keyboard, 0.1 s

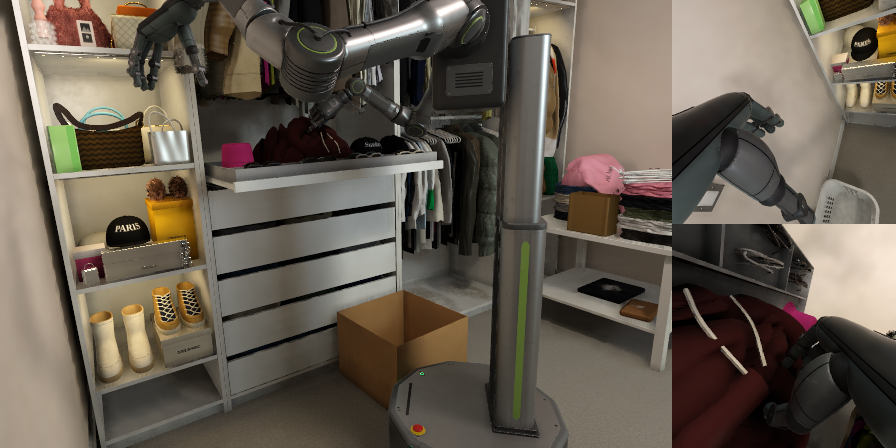R -93 -12 1853, -65 58 48, -46 20 -87, 36, tips 18 18 148, 18 93 149, 7 52 88, -12 48 78, -25 46 71. L -351 -121 960, 0 100 0, 97 0 -24, 114, tips 18 13 147, 25 -124 148, 5 -124 149, -15 -125 145, -33 -123 122. Camera 1222, -1 22 98, 100 5 0

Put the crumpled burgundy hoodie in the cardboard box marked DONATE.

R> x5 thumb 0 4 0 index 0 -3 0
